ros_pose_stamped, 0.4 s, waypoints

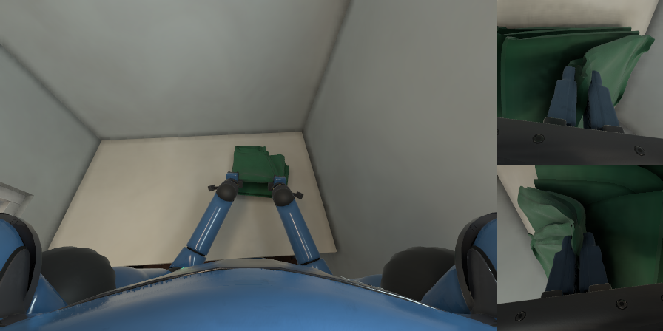R 517 -134 93, 71 -2 -71, -70 10 -70, 8. L 537 62 92, 70 -10 -70, 71 -2 71, 14. Base. Head 0 57. Camera 101 0 879, 54 0 -84, 0 -100 0
right_pose: {position: {x: 0.5174, y: -0.1336, z: 0.0927}, orientation: {x: -0.617, y: 0.688, z: -0.264, w: 0.277}}
right_gripper: {position: 0.0081}
left_pose: {position: {x: 0.5371, y: 0.0619, z: 0.0919}, orientation: {x: 0.674, y: 0.631, z: 0.242, w: 0.298}}
left_gripper: {position: 0.0139}
base: {forward: 0.0000, left: 0.0000, turn_left: 0.000}
head: {pan: -0.001, tilt: 0.999}

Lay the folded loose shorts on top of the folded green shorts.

right_pose: {position: {x: 0.5059, y: -0.1354, z: 0.0816}, orientation: {x: -0.617, y: 0.688, z: -0.265, w: 0.278}}
right_gripper: {position: 0.0046}
left_pose: {position: {x: 0.5254, y: 0.0598, z: 0.0811}, orientation: {x: 0.674, y: 0.631, z: 0.243, w: 0.299}}
left_gripper: {position: 0.0080}
base: {forward: 0.0000, left: 0.0001, turn_left: 0.000}
head: {pan: -0.002, tilt: 0.999}
